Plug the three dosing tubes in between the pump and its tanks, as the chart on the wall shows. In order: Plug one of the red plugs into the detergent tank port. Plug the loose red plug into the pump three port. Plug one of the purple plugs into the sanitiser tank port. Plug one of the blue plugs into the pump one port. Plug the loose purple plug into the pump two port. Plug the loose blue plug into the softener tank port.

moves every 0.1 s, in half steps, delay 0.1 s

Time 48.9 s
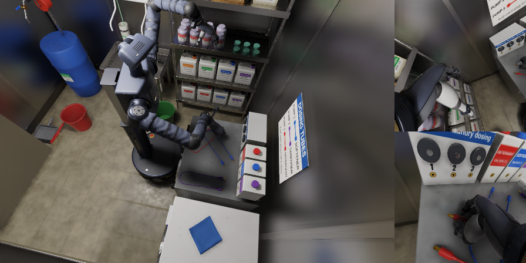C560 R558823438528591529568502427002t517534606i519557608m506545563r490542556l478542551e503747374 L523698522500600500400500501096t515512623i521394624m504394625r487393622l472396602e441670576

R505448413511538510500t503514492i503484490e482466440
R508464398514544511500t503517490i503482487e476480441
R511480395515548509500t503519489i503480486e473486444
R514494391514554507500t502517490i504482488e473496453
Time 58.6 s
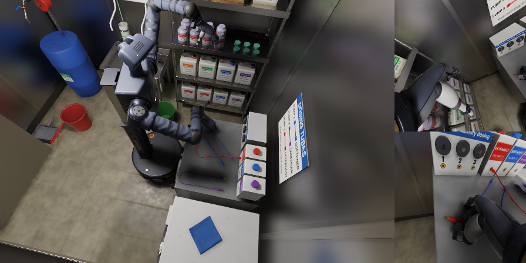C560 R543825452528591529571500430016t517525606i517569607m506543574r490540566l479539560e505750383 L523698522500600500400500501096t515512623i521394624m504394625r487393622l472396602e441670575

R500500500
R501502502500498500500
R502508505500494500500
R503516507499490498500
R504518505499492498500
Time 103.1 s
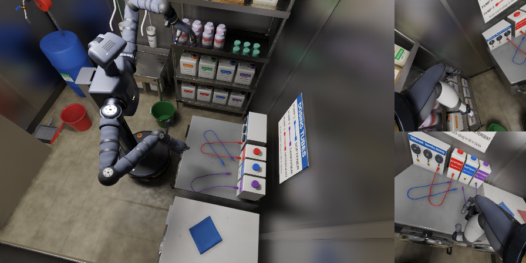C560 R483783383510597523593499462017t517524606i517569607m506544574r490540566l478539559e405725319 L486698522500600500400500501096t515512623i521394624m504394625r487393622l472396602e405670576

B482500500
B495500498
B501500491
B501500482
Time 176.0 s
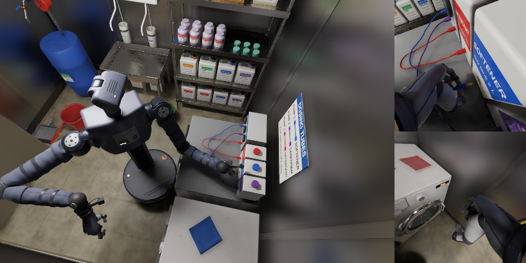C560 R393783270525597504516500401017t517524606i517569607m506544574r490540566l478539559e297725303 L570820355531590469486472405002t516466606i518443609m506455562r490457556l478458551e488795388

L516498499500488504500
L518500499502488504500
L516502497
L514500497500498500500
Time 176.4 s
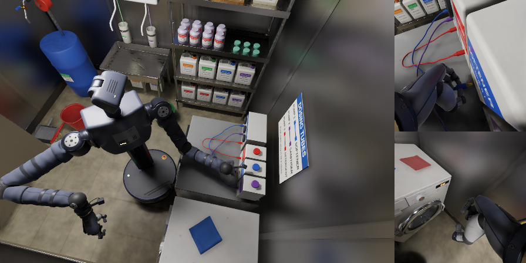C560 R393783270525597504516500401017t517524606i517569607m506544574r490540566l478539559e297725303 L574820354531591472493473404002t516466606i518443609m506455562r490457556l478458551e491792385

L512498497
L512498497
L510500497
L506500498
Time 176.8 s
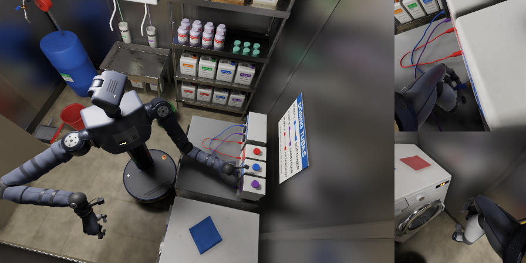C560 R393783270525597504516500401017t517524606i517569607m506544574r490540566l478539559e297725303 L576820354531591472494472404002t516466606i518443609m506455562r490457556l478458551e493791384

hold
Lt503486493i503516489
Lt504483491i504518487
Lt504480489i504521485
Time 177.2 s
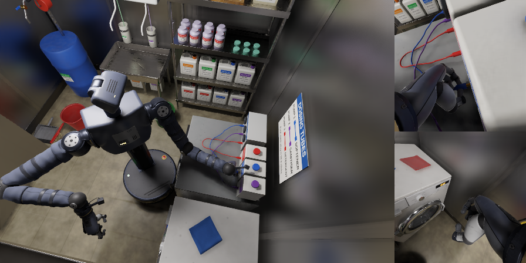C560 R392783270525597504516500401017t517524606i517569607m506544574r490540566l478539559e297725303 L577820354531591472494472404002t516466606i519443609m506455562r490457556l478458551e494790384

L506500498t504478487i504522483
L512500497500500498500t505476484i506524481
L514500497t505476485
L512500497500500498500i505524482
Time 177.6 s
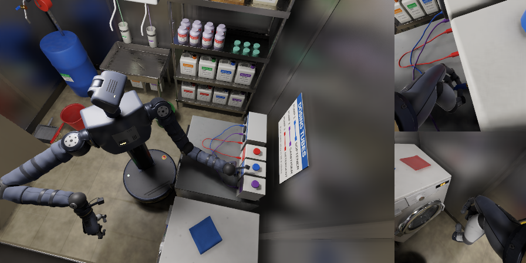C560 R392783270525597504516500401017t517524606i517569607m506544574r490540566l478539559e297725303 L578820353532590472494472404001t516466606i519443608m506455562r490457556l478458551e494790383

L512498497500498496500
L516500497
L518500495
L518500495
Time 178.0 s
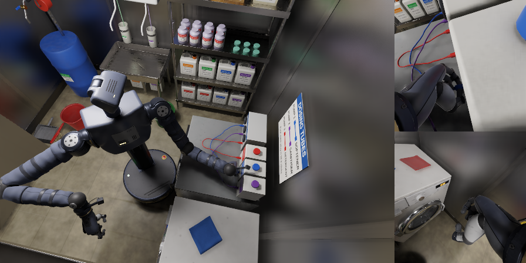C560 R392783270525597504516500401017t517524606i517569607m506544574r490540566l478539559e297725303 L579820353534590472494473404001t515465606i519443608m506455562r490457556l478458551e495789383

L516500495
L514500497
L514500497
L516500497
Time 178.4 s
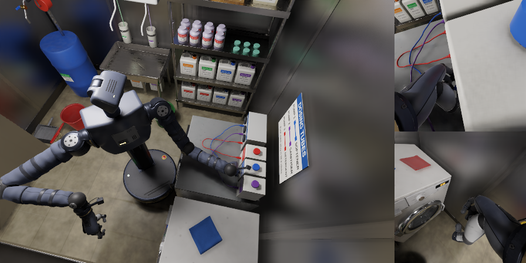C560 R392783270525597504516500401017t517524606i517569607m506544574r490540566l478539559e297725303 L580820353534590472494473404001t514465606i519443608m506455562r490457556l478458551e496789383

hold
hold
L508500498
L500500498
L498500498
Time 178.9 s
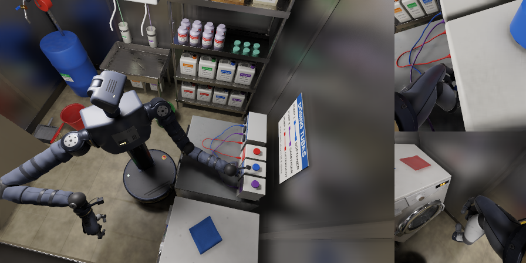C560 R392783270525597504516500401017t517524606i517569607m506544574r490540566l478539559e297725303 L580820353534590472494472404001t514465606i519443608m506455562r490457556l478458551e496789383

L496500500
L494500500
Lt507477486i505522484
Lt506481489i504519487l501499499
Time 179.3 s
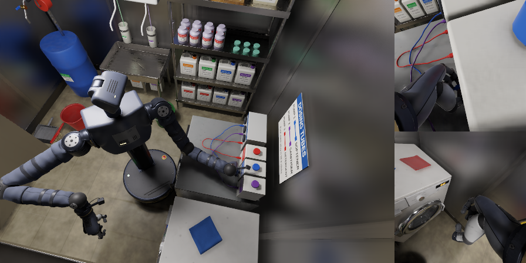C560 R393783269525597504516500401017t517524606i517569607m506544574r490540566l478539559e297725303 L579820353534590472494472404001t516465606i519443608m506455562r490457556l478458551e495789383

Lt506479487i505521485
Lt504483490i503517489
Lt501494497i501507497l500501501
Lt499501500i500499500
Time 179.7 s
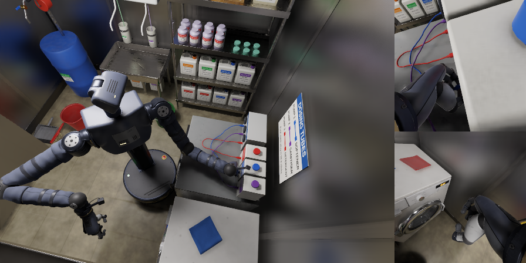C560 R393783270525597504516500401017t517524606i517569607m506544574r490540566l478539559e297725303 L579820353534590472494472404002t517466606i519443608m506455562r490457556l478458550e495789383

Lt499502500i499498500
Lt500503500i500498499
Lt500504501i500497499
L500500500t500510501i499489499m500501505r500502504l500501501
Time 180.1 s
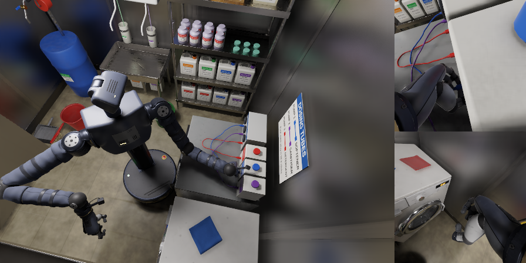C560 R393783270525597504516500401017t517524606i517569607m506544574r490540566l478539559e297725303 L579820353534590472494472404006t516469607i518440609m506455562r490457556l478459551e495789383

Lm500502507r500501503l501502505
Lt501503499i499493500m500501508r500502507l501501504
Li500499500m500500506r500501504
L498496500i500501500m500500505l500500502
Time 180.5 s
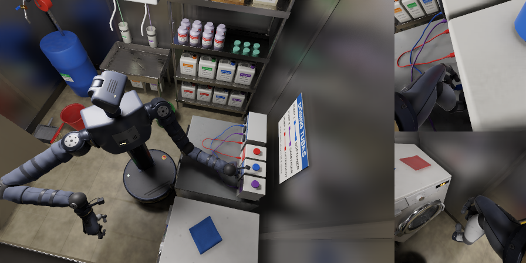C560 R393783270525597504516500401017t517524606i517569607m506544574r490540566l478539559e297725303 L579820353534590472494472404018t516476607i517430608m506457570r490459561l478460555e495790383

L490482503500502500500r500500502
L478464507500504500500l500500502e493510512
L463446520500510500500r500500502e487516525
L452434533500518500500r500500502l500500502e482522535
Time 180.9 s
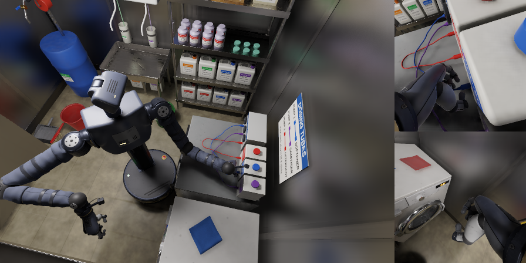C560 R393783270525597504516500401017t517524606i517569607m506544574r490540566l478539559e297725303 L575814354533590471491472404016t517475606i517431608m506457574r490459564l478460557e494791384

L448436541500530500500
L450442545500540500500r500501501e476526541
L449446551500546502500l501500501e457524520
L443450555500548502500l501501501e444520497
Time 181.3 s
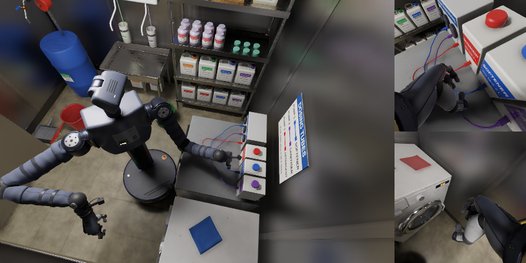C560 R393783270525597504516500401017t517524606i517569607m506544574r490540566l478539559e297725303 L564800363525589463468472410016t517475606i517431608m506457574r490460566l478460559e489796393

L437452556500546500500e437514475
L433456554502542500500e435504453
L434464546502534500500e441496445
L440474535502528500500e449490445
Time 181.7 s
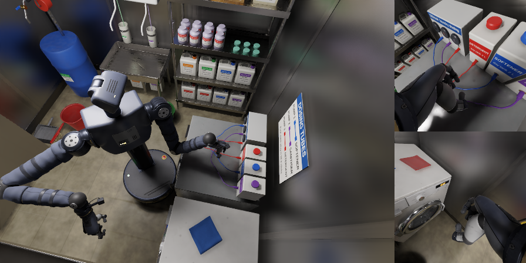C560 R392783270525597504516500401017t517524606i517569607m506544574r490540566l478539559e297725303 L549790375512589457440472425016t517475606i517431608m506457574r490460566l479461560e476799388

L453484525502520500500e461488454
L467490516500512502500e474488467
L482496507500506502500e487492483
hold
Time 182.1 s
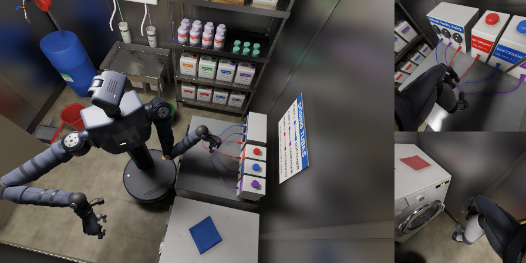C560 R392783270525597504516500401017t517524606i517569607m506544574r490540566l478539559e297725303 L539786380506589456430472434016t517475606i517431608m506457574r490460566l479461560e467797379

hold
hold
hold
hold
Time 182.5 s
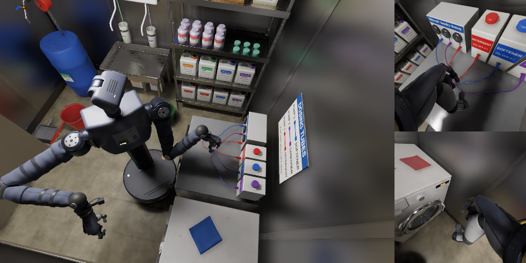C560 R393783270525597504516500401017t517524606i517569607m506544574r490540566l478539559e297725303 L539787380506590456430472434016t517475606i517431608m506457574r490460566l479461560e466796378

hold
hold
hold
hold
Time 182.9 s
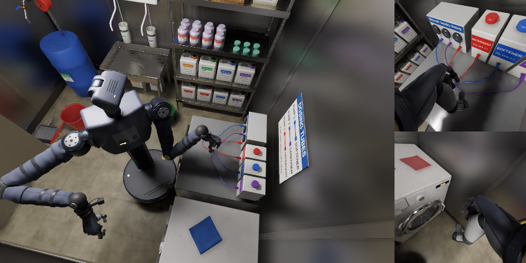C560 R393783270525597504516500401017t517524606i517569607m506544574r490540566l478539559e297725303 L539787380506590456430472434016t517475606i517431608m506457574r490460566l479461560e466796378

hold
hold
hold
hold
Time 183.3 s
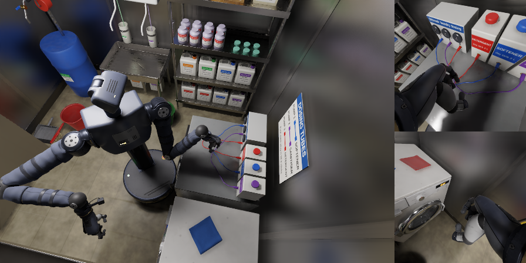C560 R393783270525597504516500401017t517524606i517569607m506544574r490540566l478539559e297725303 L539787380506590456430472434016t517475606i517431608m506457574r490460566l479461560e466796378

done
